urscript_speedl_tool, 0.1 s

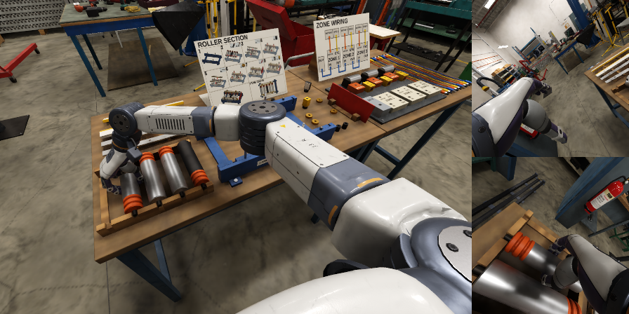R -320 501 361, 12 99 6, -88 13 -45, 42, tips 15 20 124, 24 77 125, 6 77 125, -10 40 64, -21 39 58. L -530 163 89, -19 91 38, 41 42 -81, 96, tips 15 12 123, 21 -106 124, 4 -106 125, -13 -107 122, -28 -104 102. Base. Camera 537, 0 72 69, 100 0 0

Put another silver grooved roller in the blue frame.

speedl(in_tool([0.000, 0.000, 0.000, 0.00, 0.00, 0.00]), a=5) # right
rq_move(185) # right
set_thumb([0.000, 0.016, -0.011]) # right
set_index([-0.008, -0.007, -0.011]) # right
set_middle([0.007, -0.008, -0.011]) # right
set_ring([0.000, 0.000, -0.016]) # right
set_little([0.000, 0.010, -0.016]) # right
speedl(in_tool([0.000, 0.000, 0.000, 0.00, 0.00, 0.00]), a=5) # left
rq_move(0) # left
set_thumb([0.000, 0.000, 0.000]) # left
set_index([0.000, 0.000, 0.000]) # left
set_middle([0.000, 0.000, 0.000]) # left
set_ring([0.000, 0.000, 0.000]) # left
set_little([0.000, 0.000, 0.000]) # left
set_base([0.000, 0.000, 0.00])
